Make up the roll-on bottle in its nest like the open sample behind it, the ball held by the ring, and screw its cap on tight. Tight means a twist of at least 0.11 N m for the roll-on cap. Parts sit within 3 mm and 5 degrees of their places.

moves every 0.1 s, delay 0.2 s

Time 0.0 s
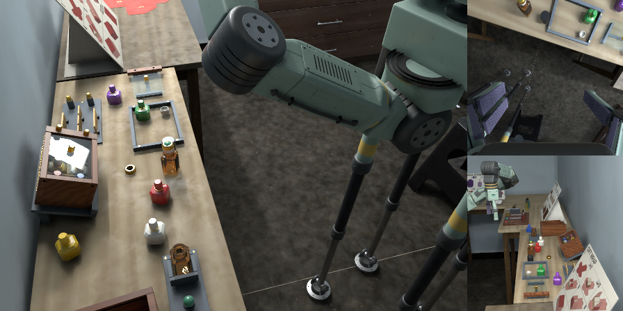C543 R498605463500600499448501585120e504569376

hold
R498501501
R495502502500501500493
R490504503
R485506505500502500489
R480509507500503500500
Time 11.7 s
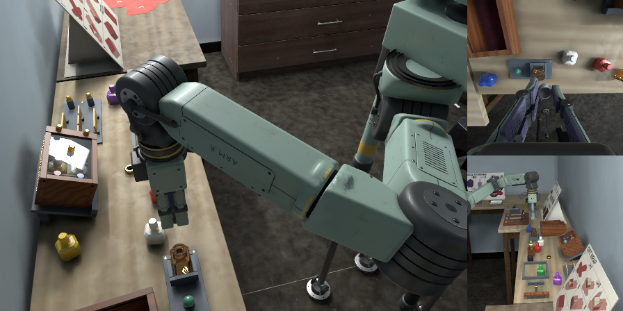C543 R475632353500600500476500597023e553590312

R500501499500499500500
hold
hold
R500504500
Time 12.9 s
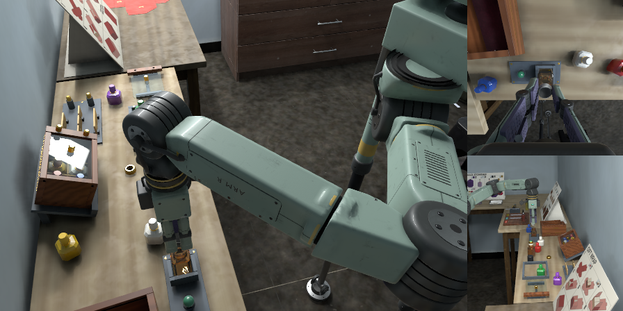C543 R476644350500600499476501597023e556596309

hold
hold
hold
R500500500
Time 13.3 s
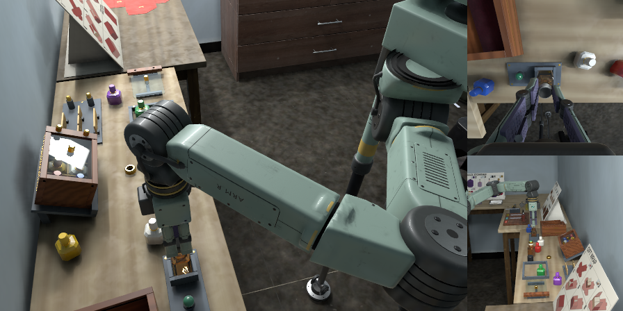C543 R476646350500600499476501597023e556597309

R500501500
R500502500
R500503500
hold
R499502500
hold
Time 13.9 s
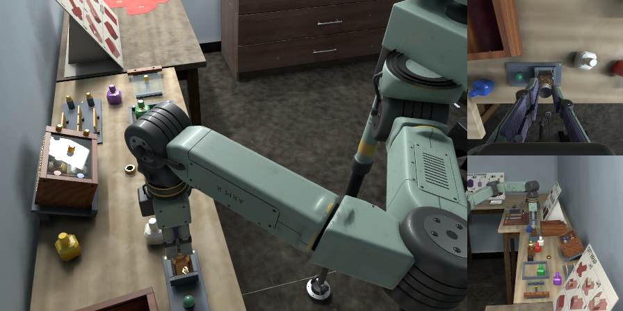C543 R476647350500600499476501597023e556597309

R500502500
R500502500
hold
R500502500
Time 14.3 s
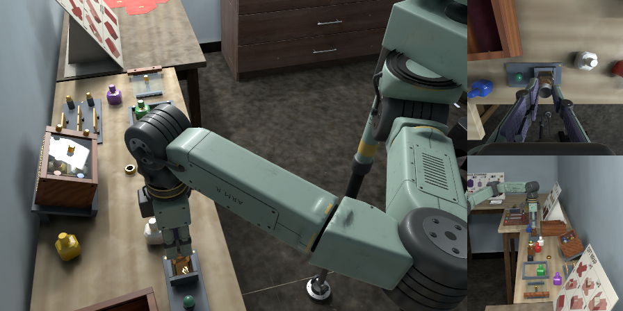C543 R476648350500600499476501597023e556598309

R500502500
R500502500
R500502500
hold
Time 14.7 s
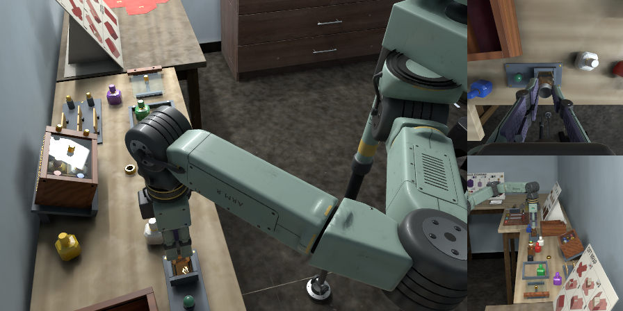C543 R476649350500600499476501597023e556598309

R500502500
hold
R500500500
hold
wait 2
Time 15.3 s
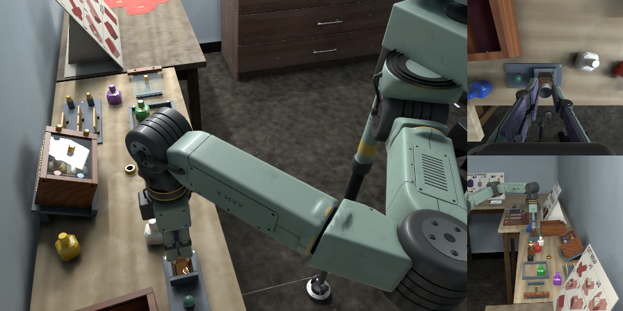C543 R476649350500600499476501597023e556598309

hold
hold
hold
R500502500
R500504500
R500507500
hold
R500507499
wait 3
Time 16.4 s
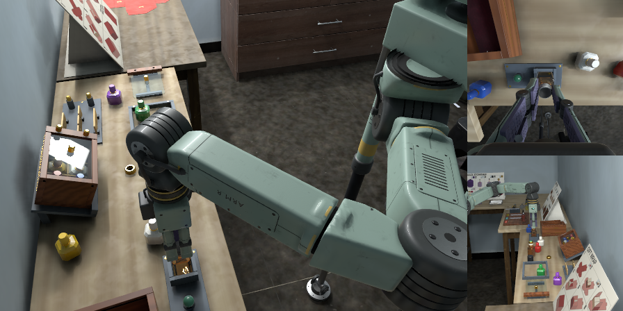C543 R476649350500600499476501597023e556598309

hold
R499503499
R499504499
hold
R500503499
R500502499
R500501499
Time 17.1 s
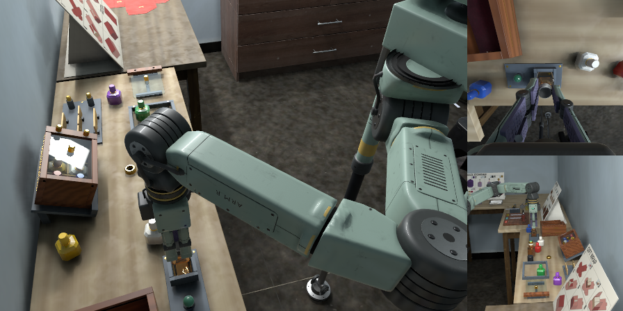C543 R475649350500600499476501597023e555598309

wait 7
R500500500
R500499500
R500498500
hold
R500498500
hold
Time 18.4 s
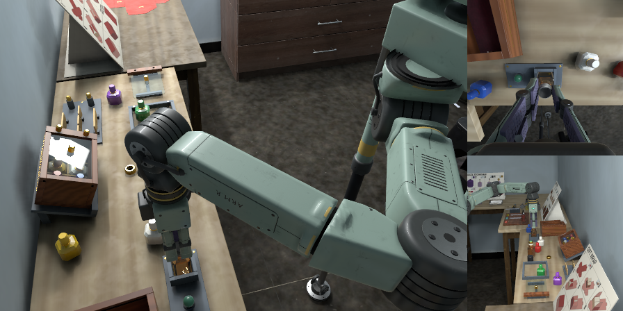C543 R475649350500600499475501597023e556598309

hold
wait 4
R500501500
hold
R500502500
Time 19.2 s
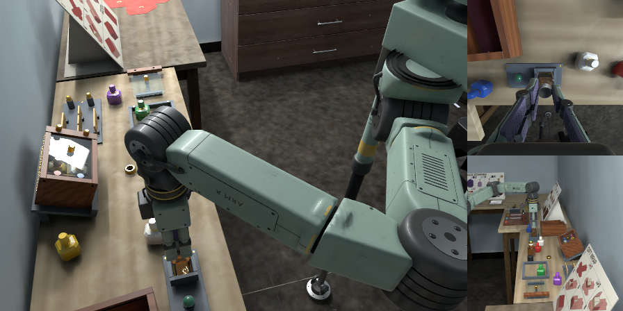C543 R475649350500600499476501597023e556598309

R500502500500500500514
R500501500500500500513
hold
hold
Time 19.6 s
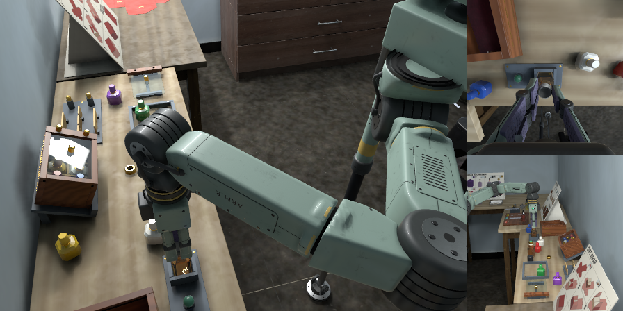C543 R475649350500600499476501597025e556598309

hold
hold
R500497501
R500495501
R500491500
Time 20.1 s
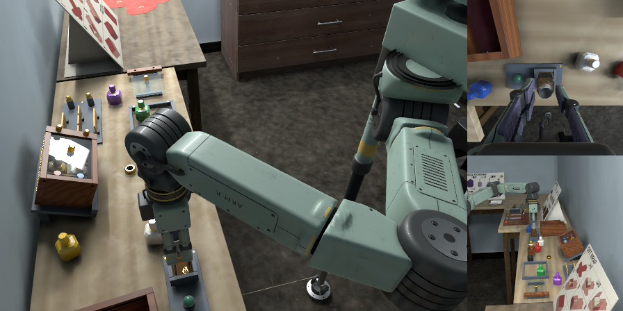C543 R475649350500600499475501597037e556598309

R500488498
R501484495
R503482492
R505485486
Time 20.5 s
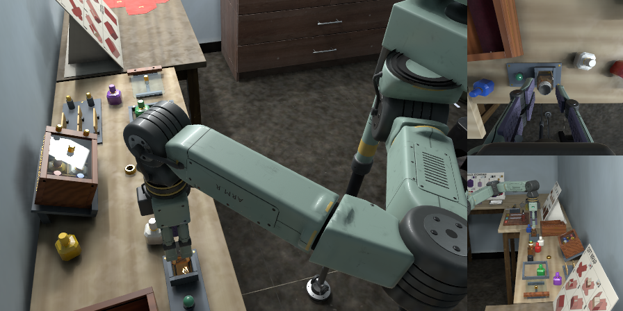C543 R475646350500600499476501597037e556597309

R507490481
R508497476
R508505475
R507515479
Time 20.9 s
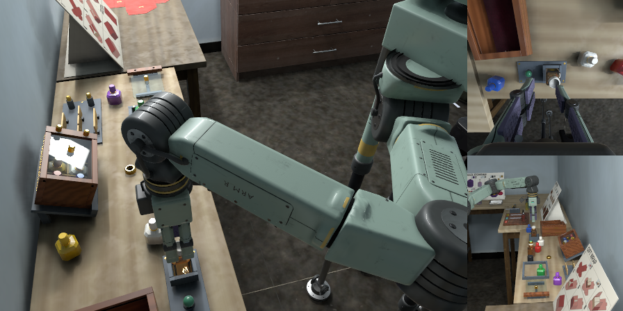C543 R477639344500600499476501597037e559594309

R505521486
R503524492
R501523495
R500522498
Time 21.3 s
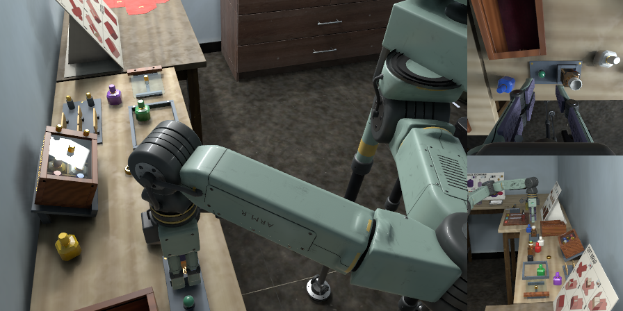C543 R480645335500600499476501597037e565598307

R500520499
R500517499
R499514499
R500510500
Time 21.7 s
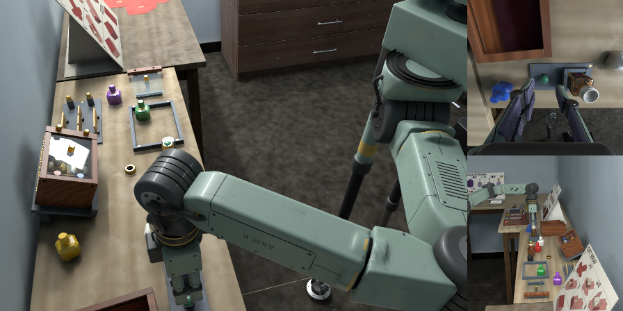C543 R481655333500600499476501597037e566603306

R500506500
R500503500
hold
hold
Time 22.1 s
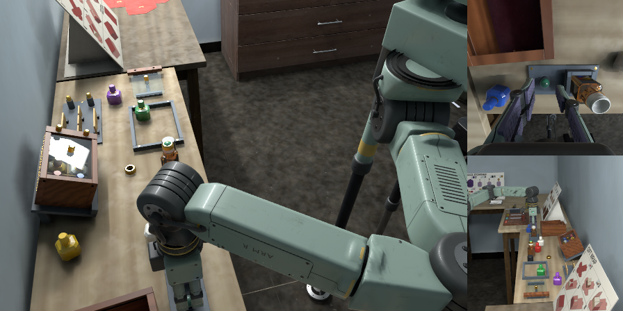C543 R480659333500600499476501597037e566605306

hold
R500504499500500500497
R500508499500500500495
R500512499
R500514500
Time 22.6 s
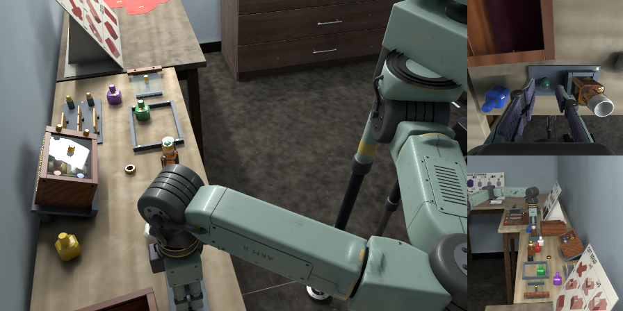C543 R480661333500600499476501597033e566605306

R500512500
R500508500
R500505500
hold
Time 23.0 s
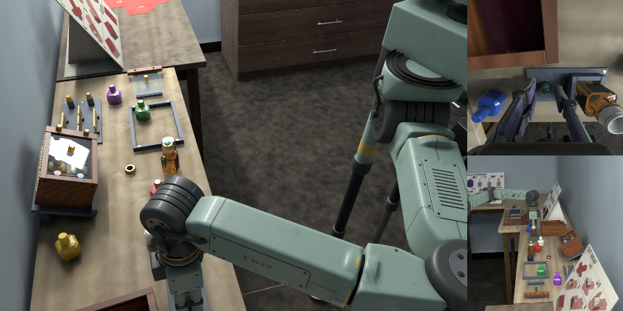C543 R480666333500600499476501597032e567608306

hold
hold
R500500500500500500492
hold
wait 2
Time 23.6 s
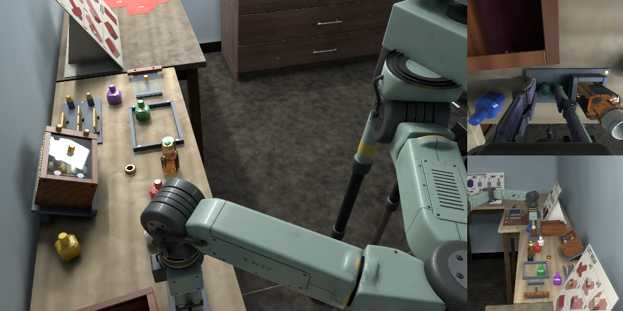C543 R480667333500600499476501597031e567609305

R499500500500500500492
hold
R500500500
hold
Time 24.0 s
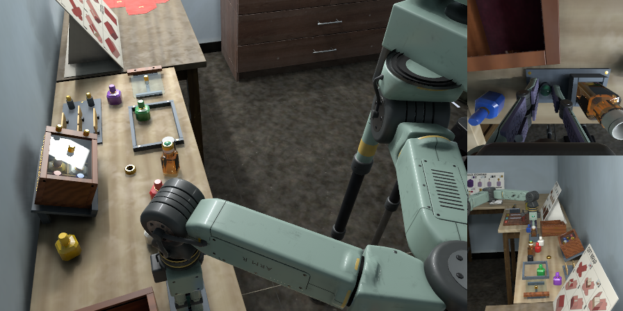C543 R480667333500600499476501597020e566609306

hold
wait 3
R500498500
R500496500
R500492500
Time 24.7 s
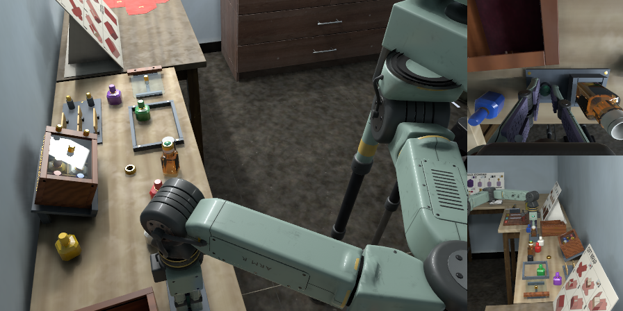C543 R480666333500600499476501597019e566608306

R500489501
R500485500
R500482500
R500479500
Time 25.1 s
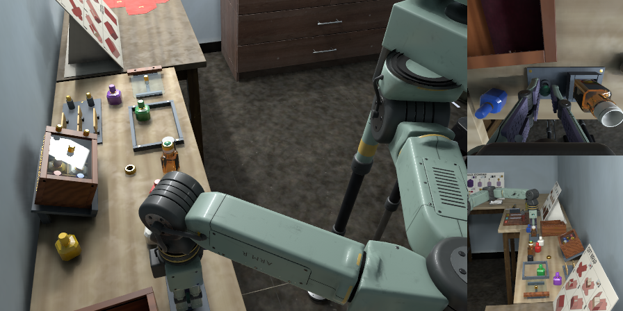C543 R480662333500600499476501597019e566606306

R500477500
R499475500
R499474501
R499473502
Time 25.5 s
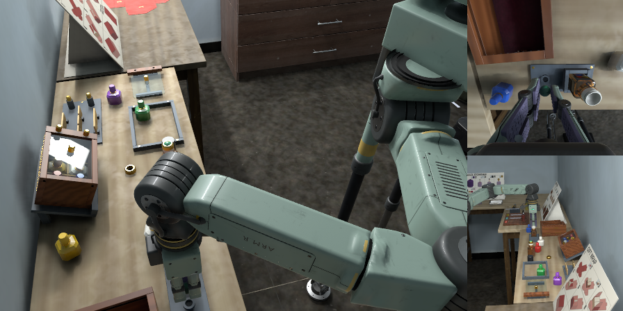C543 R480652333500600499475501597019e566601306

R499472503500499499500
R499474507
R497477511e494481505
R495485517e493476507
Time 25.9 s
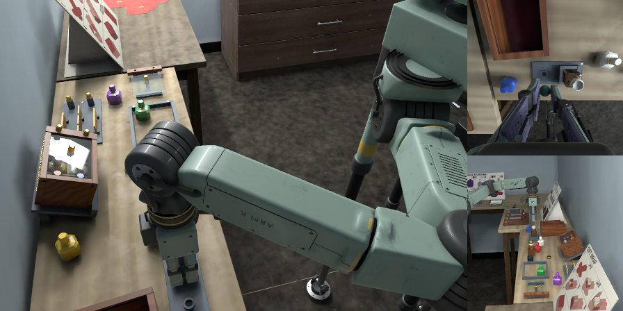C543 R480641334500600499475501597019e565596307

R494492522e491483506
R493501522e489494504
R493508519
R495512516
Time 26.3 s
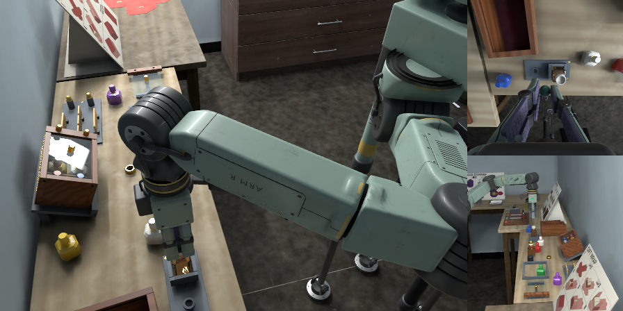C543 R478635342501600499475501597019e561588310

R497512513
R498512509
R498512506
R499509503
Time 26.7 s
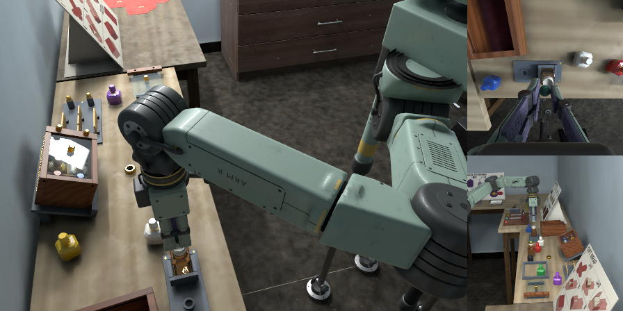C543 R476640349501600499475501597019e557589311

R500506501
hold
hold
hold
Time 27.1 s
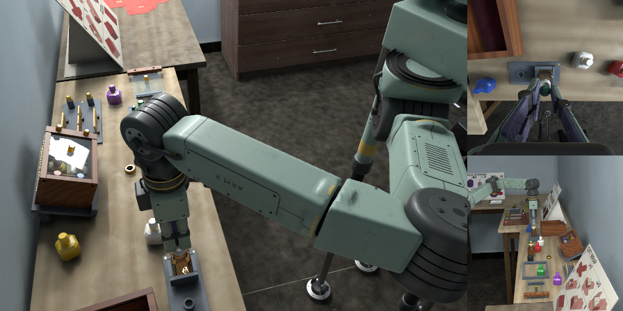C543 R475644350501600499475501597019e556590311

R500501500
R500503500
R500504499
R500504499
R500504500
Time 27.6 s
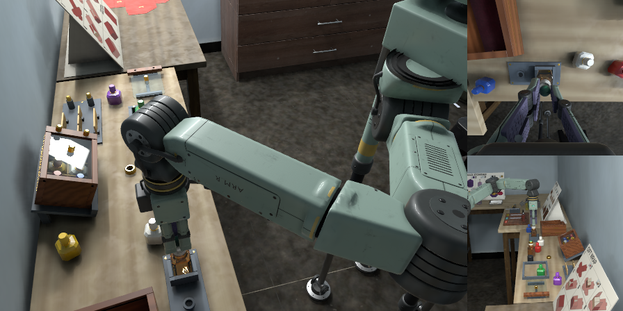C543 R475645350501600499475501597019e556591310

R500503500
R500502500
R500502500
R500502500
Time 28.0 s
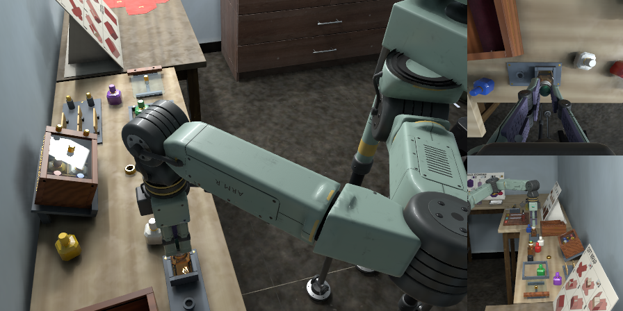C543 R475646350501600499475501597019e556592310

hold
R500501501
hold
hold
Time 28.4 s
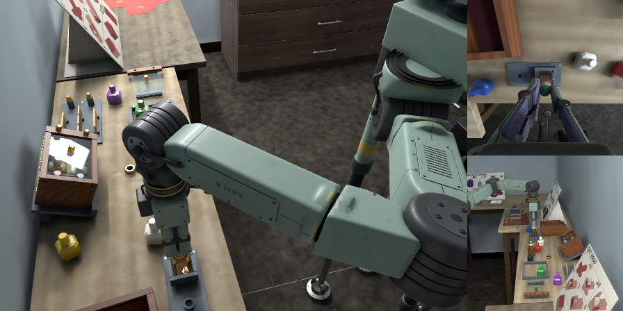C543 R475647350501600499475501597019e556592310

hold
R500500500500500500514
R500500500500500500508
hold
hold
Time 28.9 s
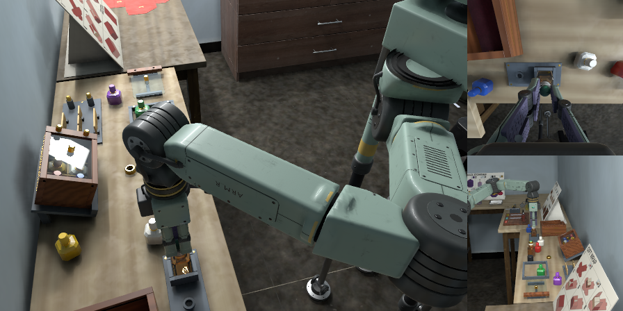C543 R475647350501600499475501597020e556592310

R500499500500500500507
R500498500
hold
hold
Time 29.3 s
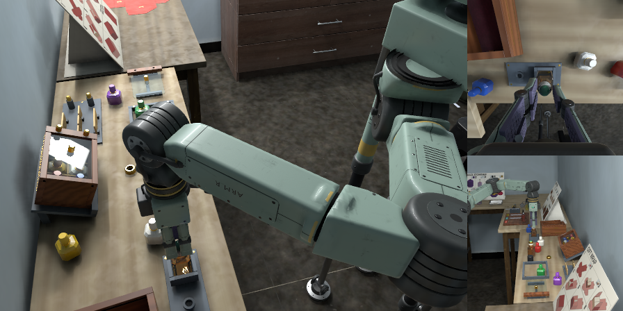C543 R475647350501600499475501597028e556592310

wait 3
R500498500
R500495500
R500491500
R499487501
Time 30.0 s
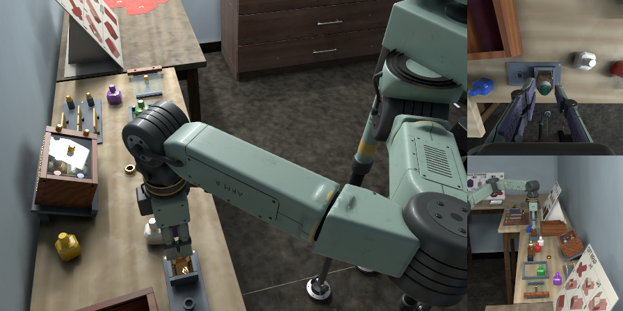C543 R475646350501600499475501597034e556592310

R497484506
R495483511
R491485516
R488488521500500500503
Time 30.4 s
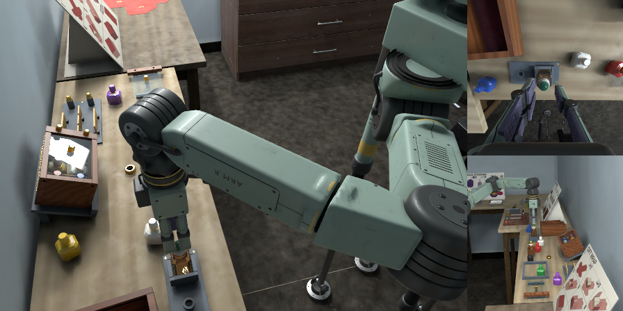C543 R475641351501600499475501597034e555589311

R486491526
R484493530
R482496532
R482498533
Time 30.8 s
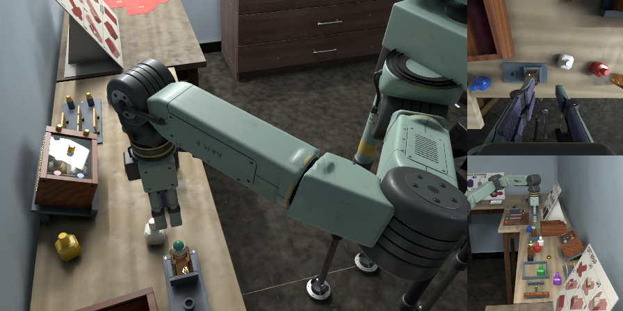C543 R470635360501600499475501597037e547586315

R481498535
R481499537501501501500
R480501538
R480503537500500501503
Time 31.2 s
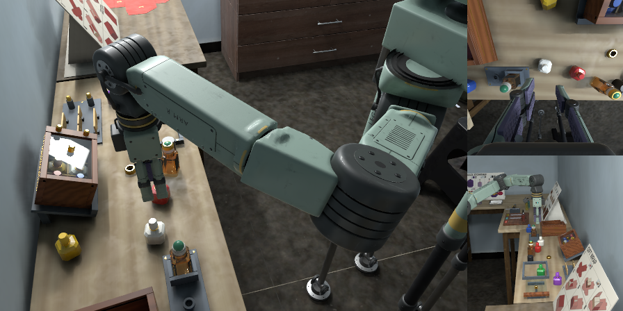C543 R462634375501600499475501597037e534584323

R480505537
R480507536
R480508535
R480510535
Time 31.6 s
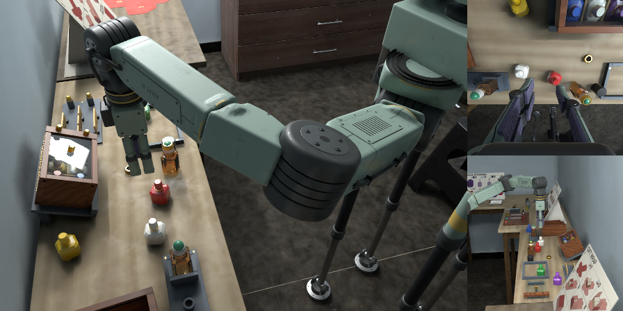C543 R454635392500600499475501597040e522584333

R480513534
R481515532
R483518529
R486521524
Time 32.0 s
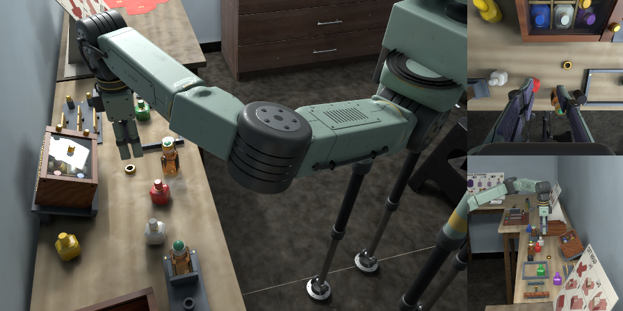C543 R445639407500600499475501597040e510586345

R490523518
R493525515501500501503
R496524509500500501503
R498523505
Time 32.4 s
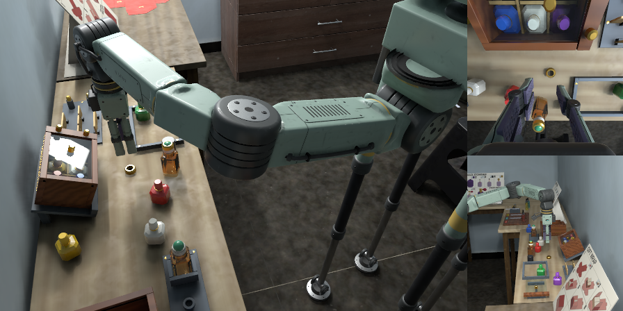C543 R439648418500600499475501597040e503591355

R500519502
R500516501
R499511500
R499506500
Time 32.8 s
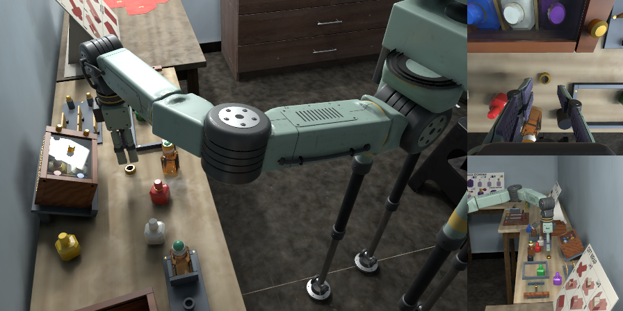C543 R438658421500600499475501597043e501596357

R500502500
hold
hold
R500500500
